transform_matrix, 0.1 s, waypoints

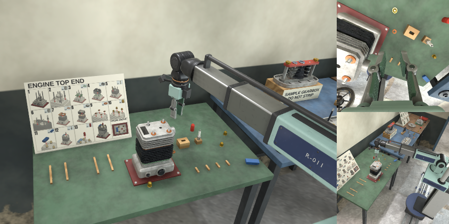R 788 164 213, 0 1 -100, 48 -88 0, 27. Base. Camera -109 606 850, 77 -35 -54, -36 -93 8
matrix: 0.878 0.478 0.000 0.788 0.478 -0.878 0.006 0.164 0.003 -0.005 -1.000 0.213; gripper: 0.027
base: 0.000 0.000 0.000

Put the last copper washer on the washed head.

matrix: 0.387 0.922 -0.003 0.792 0.922 -0.387 -0.003 0.152 -0.004 -0.002 -1.000 0.078
